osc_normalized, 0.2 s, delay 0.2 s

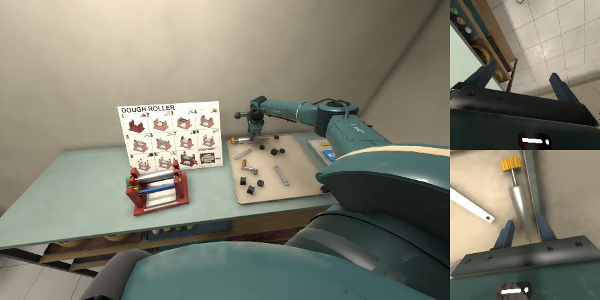R 585 -496 64, 25 -12 -96, 88 -40 27, 46. L 275 419 253, 0 0 -100, -50 87 0, 110. Base. Head -31 43. Camera 100 -43 561, 62 -38 -69, -52 -86 0

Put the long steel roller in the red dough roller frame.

[0.001, -0.003, -0.023, 0.014, 0.024, -0.007, 0.16, 0.000, 0.000, 0.000, 0.000, 0.000, 0.000, -1.00, 0.000, 0.000, 0.000, 0.000, 0.000]
